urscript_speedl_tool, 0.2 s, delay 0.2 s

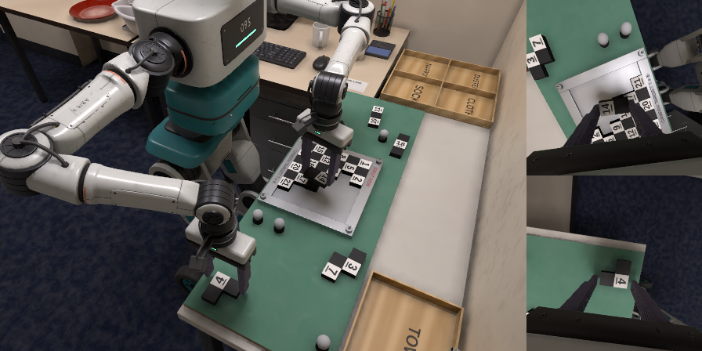R -84 741 405, 0 100 1, -89 -1 46, 77. L 138 701 683, 1 100 0, -75 0 66, 66. Base. Camera 788, 0 72 69, 100 1 0

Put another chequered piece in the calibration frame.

speedl(in_tool([0.000, 0.000, 0.000, 0.00, 0.00, 0.00]), a=5) # right
rq_move(101) # right
speedl(in_tool([0.048, 0.033, 0.057, 0.01, -0.02, -0.36]), a=5) # left
rq_move(133) # left
set_base([0.000, 0.000, 0.00])
